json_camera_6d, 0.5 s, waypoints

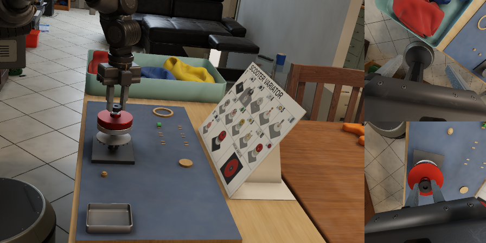R -186 -44 1200, -15 91 40, 82 -11 56, 29. L -356 -422 1588, -14 91 40, 52 41 -75, 110. Base. Camera 623, 13 -91 -40
{"right": {"position": [-0.186, -0.044, 1.200], "rotation": [-0.551, -0.408, 0.728, 0.821, -0.110, 0.560], "gripper": 0.029}, "left": {"position": [-0.356, -0.422, 1.588], "rotation": [0.845, -0.104, 0.524, 0.517, 0.410, -0.752], "gripper": 0.110}, "base": [0.000, 0.000, 0.000]}

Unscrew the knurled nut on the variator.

{"right": {"position": [-0.186, -0.044, 1.200], "rotation": [-0.550, -0.410, 0.727, 0.821, -0.109, 0.560], "gripper": 0.040}, "left": {"position": [-0.356, -0.422, 1.589], "rotation": [0.845, -0.104, 0.524, 0.517, 0.410, -0.752], "gripper": 0.110}, "base": [0.000, 0.000, 0.000]}
